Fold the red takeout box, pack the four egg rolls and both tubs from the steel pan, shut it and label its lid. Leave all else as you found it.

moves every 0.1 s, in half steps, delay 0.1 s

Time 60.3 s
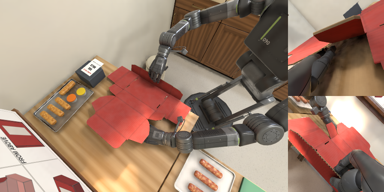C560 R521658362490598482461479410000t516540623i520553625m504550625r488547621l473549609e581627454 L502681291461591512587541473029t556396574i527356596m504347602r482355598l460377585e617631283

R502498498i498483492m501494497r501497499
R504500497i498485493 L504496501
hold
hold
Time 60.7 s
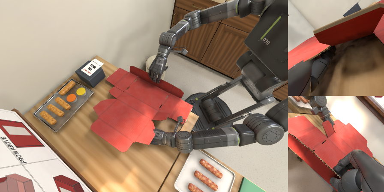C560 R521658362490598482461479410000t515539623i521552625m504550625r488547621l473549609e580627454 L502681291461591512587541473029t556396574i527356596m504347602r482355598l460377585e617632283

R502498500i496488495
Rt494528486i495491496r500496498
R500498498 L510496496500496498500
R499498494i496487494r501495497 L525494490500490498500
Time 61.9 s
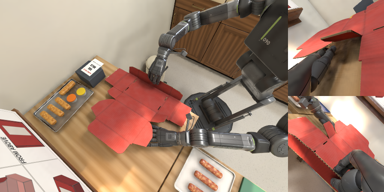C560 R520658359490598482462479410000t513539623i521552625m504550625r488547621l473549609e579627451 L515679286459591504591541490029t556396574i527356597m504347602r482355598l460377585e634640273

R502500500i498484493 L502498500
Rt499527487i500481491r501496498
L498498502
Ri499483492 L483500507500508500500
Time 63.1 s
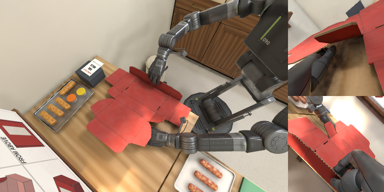C560 R520658359490598482461479410000t515538624i525552626m504550625r488546620l473549609e579627451 L506680287461591510588541476029t556396574i527356596m504347602r482355598l460377585e622631276

Rt497508498i495495498m500499500r500499500 Li500500501
Rt498501499i495502500m500501500r500501500
Rt498500499i498503500m500502500r500502500l500502500
Rt498499499i499503500m500503500r500503500l500503500 Li500500499
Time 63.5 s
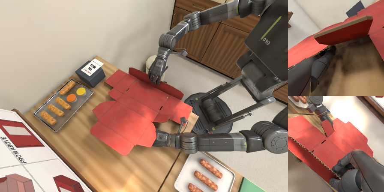C560 R520658359490598482462479410000t515536624i522553625m504550625r488547621l473549609e579627451 L506680287461591510588541477029t556396574i527356597m504347602r482355598l460377585e622631276

Rt498499499i500503500m500503500r500503500l500504500 Li500501500
Rt499495500i500507500m500508500r500507500l500506500 Li500500499
Rt501488500i500512500m500514500r500514500l499516500
Rt501484501i499516500r500518501l499519500
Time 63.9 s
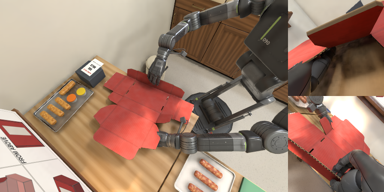C560 R520659359490598482462480410006t513535623i522556625m504554625r488551621l473553609e579627451 L506680288461591510588541477029t556396574i527357597m504347602r482355598l460377585e622631276

Rt501482501i499517500m500514500r500519501l499520500
Rt501482500i500518500m500514500r500519501l500516500
Rt501482500i500518500m500518500r500521500l501517500
Rt501482500i500518500m500521501r500517501l501517498
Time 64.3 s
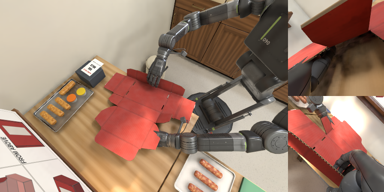C560 R520659359490598482462479410045t514515624i521577625m504572625r488574622l471577610e579627451 L506680288461591510588541477029t556396574i527357596m504347602r482355598l460377585e622631276

Rt500486500i500514500m500519500r500517500l501513497
Rt500493500l500508497
Rl500506498
R500498502502502500500l500503499
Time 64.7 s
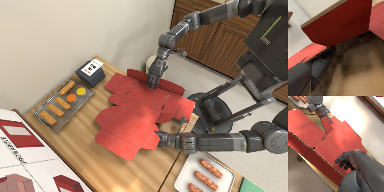C560 R520659359490598482462479410084t515496624i521596625m504595625r487595622l472594607e579627451 L506680287461591510588541477029t556396574i527357596m504347602r482355598l460377585e622631276

R492500503503512495500
R483502505507524493500
R477506508507526493500
R477508506505522495500
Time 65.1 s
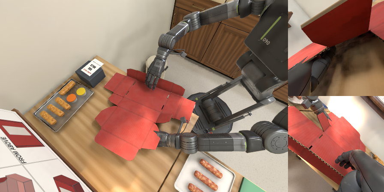C560 R518659360491599485453483413085t515496624i521596625m504596625r487597622l472597606e579627450 L506680287461591510588541477029t556396574i527357596m504347602r482355598l460377585e622631276

R478512504502514498500
R478514504498506502500
R476514502497502505500
R478514502497500505500
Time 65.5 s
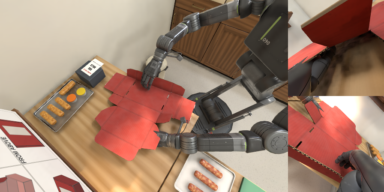C560 R512663361491599488444485419085t515497624i521596625m504596625r487597622l472597606e578628447 L506680287461591510588541477029t556396574i527357596m504347602r482355598l460377585e622631276

R486508500496500503500
hold
hold
hold
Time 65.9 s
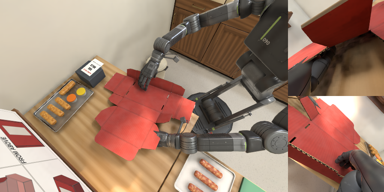C560 R509664361490599486444483419085t515497624i521596625m504596625r487597622l472597606e578628446 L506680287461591510588541477029t556396574i527357596m504347602r482355598l460377585e622631276

hold
hold
R502496502
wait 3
R502508500
R502518498
R502522498
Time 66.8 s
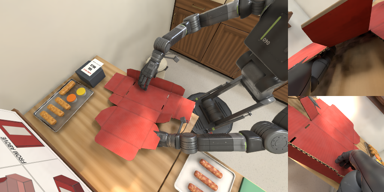C560 R509665361490598486444483419085t515497624i521596625m504596625r487597622l472597606e578628446 L506680287461591510588541477029t556396574i527357596m504347602r482355598l460377585e622631276

R502522498
R502526498m500501501
R502530500
R502528500
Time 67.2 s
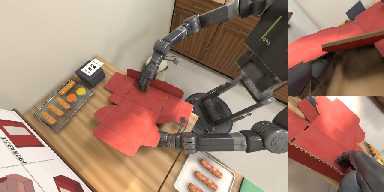C560 R509667360489598484444481419085t515497624i521596625m504596624r487597622l472597606e579630445 L506681288461591510588541476029t556396574i527357596m504347602r482355598l460377585e622631276

Rm500502502
R504520501
hold
L502494500
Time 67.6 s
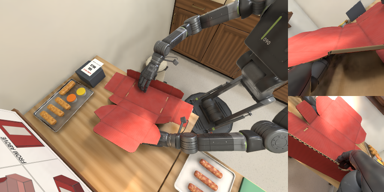C560 R509668360488598483444479420085t515497624i521597625m504596624r487597622l472597606e579630445 L506680288460591510588541477029t556396574i527357596m504347602r482355598l460377585e622631276

R504524501m500503503 L514488502500492498500e521506480
R506526499 L530480507500486500500e540516471
L539474514500492500500e548520471
L538472522500502500500
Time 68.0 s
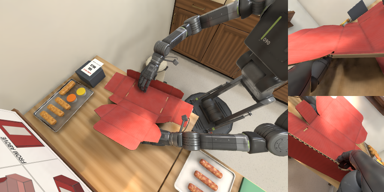C560 R509668360487598483444478420085t515497624i521597625m504595625r487597622l472597606e579631445 L509679288460592508590540481029t556396574i527357596m504347602r482355598l460377585e626633273

R504528499m500504502 L535474528500508500500
L531474537500510502500
Rm499503502 L530480542
L528486546500504500500t504501500
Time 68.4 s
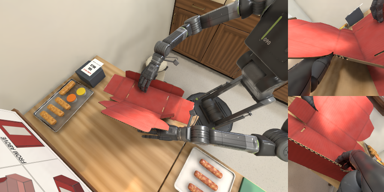C560 R509668360487598483444478420085t515497624i521597625m505597625r487597622l472597606e580631445 L517673294460591509589541478028t552395575i527357596m504347602r482355598l460377585e633635268

L528492546
L526498544t508502499
Rm498503502 L515502530t506502499
Lt506502499
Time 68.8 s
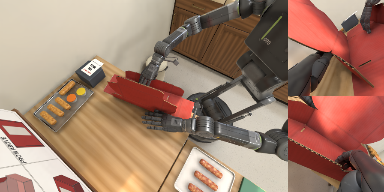C560 R509668360487598482445478420086t515497624i521597625m505598625r487597622l472597606e580631445 L523671303460591510588541477028t551394575i527357596m504347602r482355598l460377585e638640270

Rm498502502 Lt506502500
Lt508503500
L503504504498500500500t509503500
Rm499502502 L517508515498494498500t511504499
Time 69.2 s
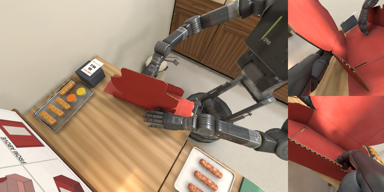C560 R509668360487598482445478420086t515497624i521597625m504598625r487597622l472597606e580631445 L523671304460591510588541478028t551394575i527357596m504347602r482355598l460377585e638641270

L531512525498488498500t508503499
L532518535498490500500
L523522541t513505500
L515528540t513506501
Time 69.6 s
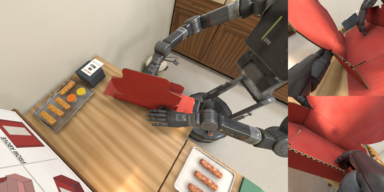C560 R509668360486598482445478420085t515497624i521597625m503597625r487597622l472597606e580631445 L528672307460591508590541485027t551394573i527357596m504347602r482355598l460377585e643646274

L510530537t514506501
R502528500m501503501 L506524525
Lt517507502
Rm501504501 Lt517508502
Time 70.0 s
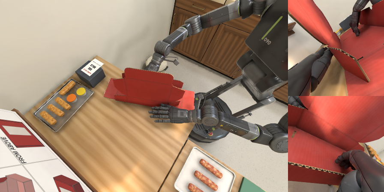C560 R509668360486598483444478420085t515497624i521597625m503596625r487597622l472597606e580631446 L531675312459591508590542486027t549394573i527357596m504347602r482355598l460377585e645650278

L498510511
Rm501503502
L500510512495500497500
Rt500501500m502503502 L506506513495488497500t515508501
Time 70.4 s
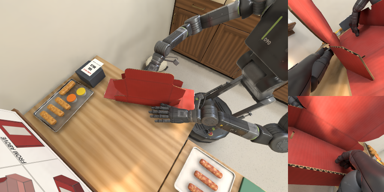C560 R509668360487598483444478420085t515497624i521597625m503597625r487597622l472597606e580631446 L531675313459591508590542486028t552394574i527357596m504347602r482355598l460377585e645650278

L511502514493474497500t517509501
L515498516493466497500t518509501
L517496515493464497500t516508500e510532569
L515492514496464499500t515507499e504522558
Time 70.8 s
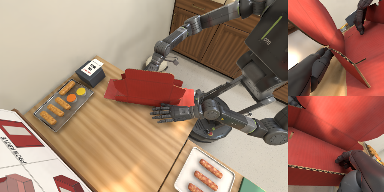C560 R509668360487598483444478420084t515497624i521597625m504596625r487597622l472597606e580631446 L533674313459591501591541502030t556397576i527357596m504347602r482355598l460377585e648656288

L512492508496468499500
Rt500499500 L508496490496480499500t510504497
Rm500504502 L505502471t509503497
Rm500504502 L502512451496504499500t506502497
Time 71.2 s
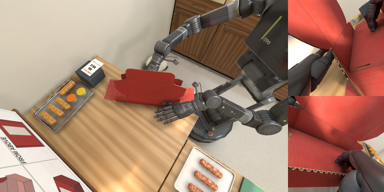C560 R509668360487598483444478420084t515497624i521597625m505597625r487597622l472597606e580631446 L536672313460591491589541522035t565401576i527357596m504347602r482355598l460377585e649660298

L504520440498510498500t503500498
L518520442500514498500t500499498
Rm500504502 L540514450501516496500t498498499
L562506461501516494500t497498499
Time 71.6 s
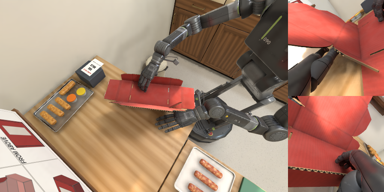C560 R509668360487598483444478420085t515496624i521597625m504597625r487597622l472597606e580631446 L538675303461592492590540517035t569402573i527357596m504347602r482355598l460377585e653658288

Rt500501501 L578500468501514492500t496498500e569476427
L583496474501514492500t491496501
L583492477502514489500
Rt501500500m500502501r500499500l500499500 L580482494502512487500t492497501
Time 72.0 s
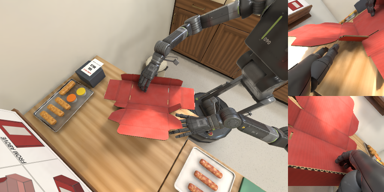C560 R509669360487598483444478420086t515497625i521597625m504599625r487597622l472597606e580631445 L554675296464593496593536507032t564399573i527357596m504347602r482355598l460377585e667653273

Rt500504500i500497500m500499500r500495500l500496502 L577472513502508487500
Rt500509501i500494501m500497500 L571462524502506486500t497499501
Rt500512501i500493501m500496501l500498501 L564460528502506486500
Rt500506501i500495501m501497501 L540474518500504490500
